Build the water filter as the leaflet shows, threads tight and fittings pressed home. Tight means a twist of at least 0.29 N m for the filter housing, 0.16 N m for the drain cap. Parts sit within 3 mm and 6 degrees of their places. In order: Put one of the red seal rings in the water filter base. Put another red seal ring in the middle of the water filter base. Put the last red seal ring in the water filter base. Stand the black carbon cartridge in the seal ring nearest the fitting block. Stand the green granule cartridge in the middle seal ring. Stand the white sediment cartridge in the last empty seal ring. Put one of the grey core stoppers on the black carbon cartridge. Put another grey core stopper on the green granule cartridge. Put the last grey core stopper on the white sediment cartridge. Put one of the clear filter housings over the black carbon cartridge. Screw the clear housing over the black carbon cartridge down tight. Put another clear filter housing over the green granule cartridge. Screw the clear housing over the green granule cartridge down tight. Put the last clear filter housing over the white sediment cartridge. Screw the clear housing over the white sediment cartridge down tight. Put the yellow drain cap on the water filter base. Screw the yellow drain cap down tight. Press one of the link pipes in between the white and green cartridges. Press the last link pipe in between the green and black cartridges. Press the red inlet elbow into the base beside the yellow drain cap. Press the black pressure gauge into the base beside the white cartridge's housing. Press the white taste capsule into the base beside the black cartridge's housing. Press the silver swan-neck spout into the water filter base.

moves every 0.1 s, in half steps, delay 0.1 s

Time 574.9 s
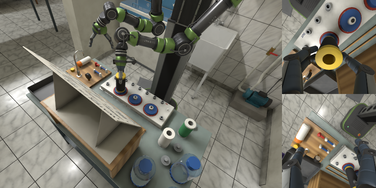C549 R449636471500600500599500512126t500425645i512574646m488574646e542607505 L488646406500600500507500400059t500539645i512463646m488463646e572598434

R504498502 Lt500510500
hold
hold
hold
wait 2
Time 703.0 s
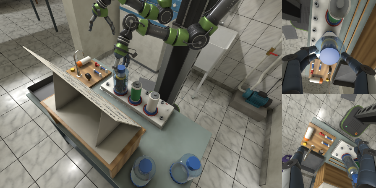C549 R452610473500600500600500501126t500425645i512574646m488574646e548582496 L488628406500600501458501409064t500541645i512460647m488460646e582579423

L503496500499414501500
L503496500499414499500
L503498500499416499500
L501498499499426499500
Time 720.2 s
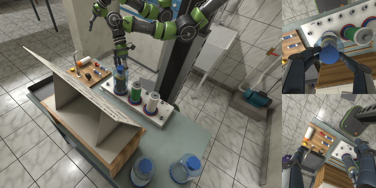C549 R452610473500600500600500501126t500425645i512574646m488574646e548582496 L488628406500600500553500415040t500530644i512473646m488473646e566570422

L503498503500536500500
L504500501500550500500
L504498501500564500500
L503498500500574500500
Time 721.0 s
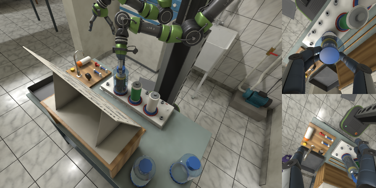C549 R452610473500600500600500501126t500425645i512574646m488574646e548582496 L488628406500600500497500400040t500531645i512474646m488474646e575575423

L503498500501582501500
L503498500501582501500
L503498500500582503500
L503498500499582501500
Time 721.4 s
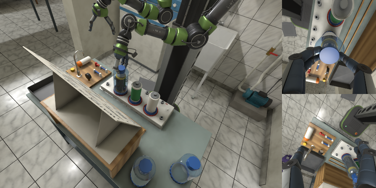C549 R452610473500600500600500501126t500425645i512574646m488574646e548582496 L488628406500600501454501411040t500531645i512474646m488474646e582579423

L503498500499582501500
L503498500500582500500
L501498499501580501500
L501498499500570503500
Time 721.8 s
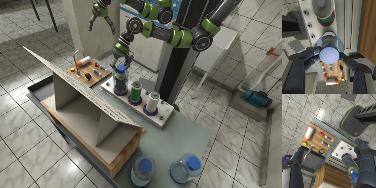C549 R452610473500600500600500501126t500425645i512574646m488574646e548582496 L488629406501600500421501439040t500531645i512473646m488474646e588581421

L501498499500556503500
L501496501500536503500
hold
hold
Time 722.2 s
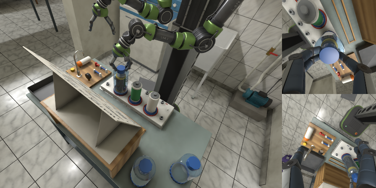C549 R452610473500600500600500501126t500425645i512574646m488574646e548582496 L488629406500600500405500469040t500531645i512473647m488474646e590581420

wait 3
Lt500493499i500506499m500506499
Lt500499500i500501500m500500501
Lt500501500i500499500m500499500
Lt500503500i500498500m500498500
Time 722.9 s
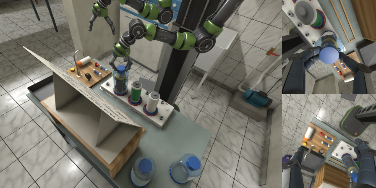C549 R452610473500600500600500501126t500425645i512574646m488574646e548582496 L488628406500600501404500472042t500531645i512472647m488472647e591581420

Lt500504500i500497500m500497499
L503500500t500508500i500490499m500490499
Lt500506500i500489499m500490499
Li500493499m500493500
Li500498500
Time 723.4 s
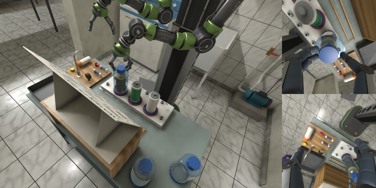C549 R452610473500600500600500501126t500425645i512574646m488574646e548582496 L488628406499600501404500472057t500538645i512463647m488464646e591581420

hold
L503498500500492500500
L503498500500476500500
L504498501500452500500
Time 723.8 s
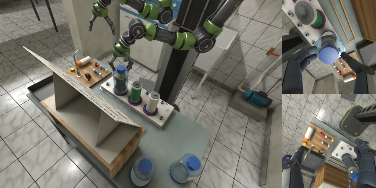C549 R452610473500600500600500501126t500425645i512574646m488574646e548582496 L488628406500600501405500470061t500539645i512461646m488461646e591581420

L504498501499426499500
L501498501499406499500
L500498500500396500500
L500498500499392501500
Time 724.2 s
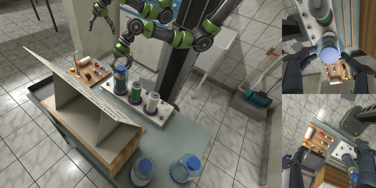C549 R452610473500600500600500501126t500425645i512574646m488574646e548582496 L488628406500600501423501436061t500539645i512461646m488461646e588581421

L500498500499390501500
L500498500497390500500
L500498500497390500500
L501498501499390499500
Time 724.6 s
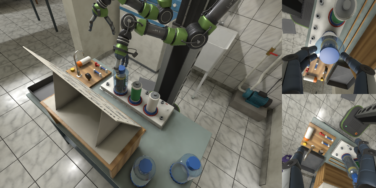C549 R452610473500600500600500501126t500425645i512574646m488574646e548582496 L488629406500600501472501404061t500539645i512461646m488461646e581578423

L503498500499390499500
L503496500499400499500
L504496498499416499500
L503496500500436500500
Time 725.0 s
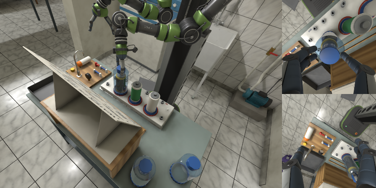C549 R452610473500600500600500501126t500425645i512574646m488574646e548582496 L488629406500600500528500404061t500539645i512461646m488461646e571574423

L503498500500454500500
L503498500500470500500
L503498500500482500500
hold
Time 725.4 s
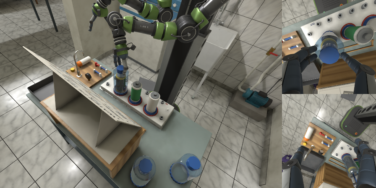C549 R452610473500600500600500501126t500425645i512574646m488574646e548582496 L488628406499600500552500414061t500539645i512461646m488461646e566571422

hold
Lt500495500i500505500m500505500
hold
Li500505500m500505500
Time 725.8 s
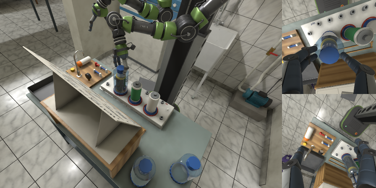C549 R452610473500600500600500501126t500425645i512574646m488574646e548582496 L488628406500600500554500416057t500537645i512463646m488463646e565570422

Lt500495500i500505500m500505500
Lt500495500i500505500m500505500
Li500505500m500505500
Lt500501500i500505500m500505500
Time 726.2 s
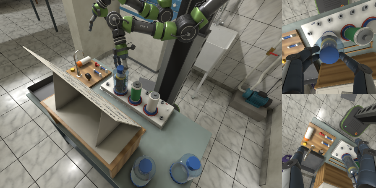C549 R452610473500600500600500501126t500425645i512574646m488574646e548582496 L488628406500600500554500416046t500533645i512469647m488469647e565570422

Li500505500m500505500
Li500505500m500505500
Lt500496500i500501500m500501500
Lt500489499i500505499m500504499
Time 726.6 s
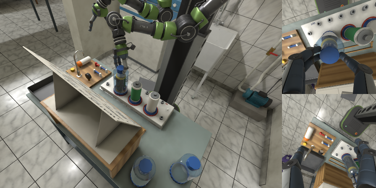C549 R452610473500600500600500501126t500425645i512574646m488574646e548582496 L488628406499600500554500416044t500534645i512473647m488473647e565570422

Lt500484496i500509497m500509497
L503500500500504500500t500484496i500511497m500511497
L504500501500512500500t500484496i500513497m500512497
L503500503500522500500i500513497
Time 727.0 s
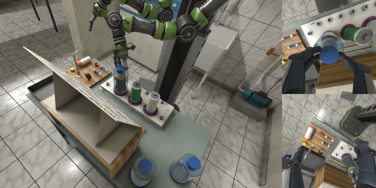C549 R452610473500600500600500501126t500425645i512574646m488574646e548582496 L488628406500600500553500415041t500531645i512473647m488473646e565570422

L503500503500530500500
L503500503500542500500m500512497
L504500501500558500500
L504500501500570500500
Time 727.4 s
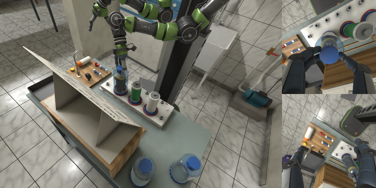C549 R452610473500600500600500501126t500425645i512574646m488574646e548582496 L488628406500600500538500407041t500531645i512473647m488474646e568572423

L504500501500578500500
L504498501499582501500
L504498501499582501500
L503498500499584501500
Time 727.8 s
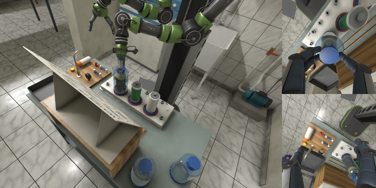C549 R452610473500600500600500501126t500425645i512574646m488574646e548582496 L488629406500600500498500400040t500531645i512473647m488474646e574575423

L503498500500582500500
L503498500500582500500
L503498500499582501500
L503498500500582503500
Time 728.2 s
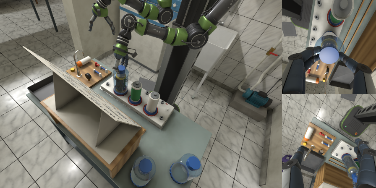C549 R452610473500600500600500501126t500425645i512574646m488574646e548582496 L488629406501600501455501411040t500531645i512473647m488474646e581578423

L503498500500582503500
L503498500500582503500
L503498500500582503500
L503498500499576501500
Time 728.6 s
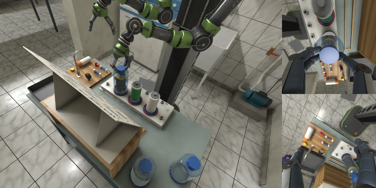C549 R452610473500600500600500501126t500425645i512574646m488574646e548582496 L488629406500600501421501439040t500531645i512473647m488474646e587580422

L503498500499564501500
L503498500499546501500
hold
L503498500501512501500
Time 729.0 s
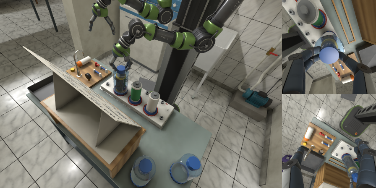C549 R452610473500600500600500501126t500425645i512574646m488574646e548582496 L488629406500600500405500468040t500531645i512473647m488474646e590581420

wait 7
L503500500
hold
hold
Lt500488498i500510498m500509498
Lt500496499i500503499m500503499
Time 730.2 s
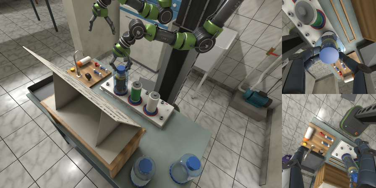C549 R452610473500600500600500501126t500425645i512574646m488574646e548582496 L488629406500600501404500471042t500531645i512472647m488473647e591581420

Lt500501500i500499500m500499500
Lt500502500i500498500m500498500
Lt500503500i500497500m500497500
Lt500504500i500496500m500496500
Lt500508500i500491500m500490500
Lt500505500
Lm500494500
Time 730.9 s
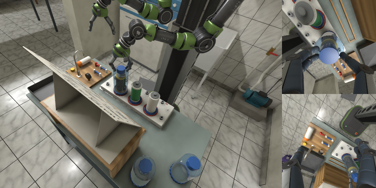C549 R452610473500600500600500501126t500425645i512574646m488574646e548582496 L488629406500600501404500471056t500538645i512465647m488465647e591581420

hold
L501498501500498500500
L501498501500484500500
L501498501500466500500
L503498500500438500500
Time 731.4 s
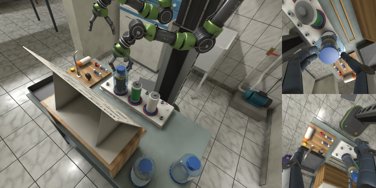C549 R452610473500600500600500501126t500425645i512574646m488574646e548582496 L488629406500600501405500470060t500539645i512462647m488462647e591581420

L503498500500416500500
L503498500500400500500
L501498501497394500500
L500498500497392500500
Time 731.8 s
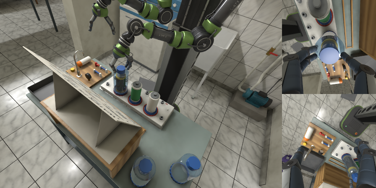C549 R452610473500600500600500501126t500425645i512574646m488574646e548582496 L489629406500600501423501436060t500539645i512462647m488462647e588581421

L500498500497390500500
L500498500499390501500
L500498500499390501500
L500496500499390499500
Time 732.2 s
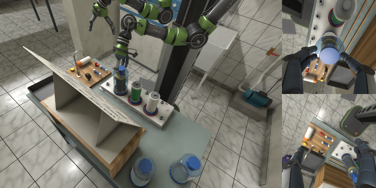C549 R452610473500600500600500501126t500425645i512574646m488574646e548582496 L488629406500600501472501404060t500539645i512462647m488462647e580578423

L501496499499394499500
L503496500499408499500
L503498500499424499500
L503498500500444500500
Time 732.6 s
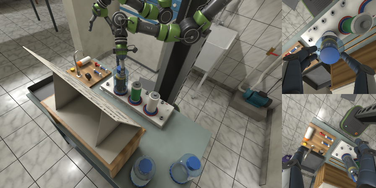C549 R452610473500600500600500501126t500425645i512574646m488574646e548582496 L488629406499600500528500404060t500539645i512462647m488462647e570573423

L504500498500460500500
L503500500500476500500
hold
hold
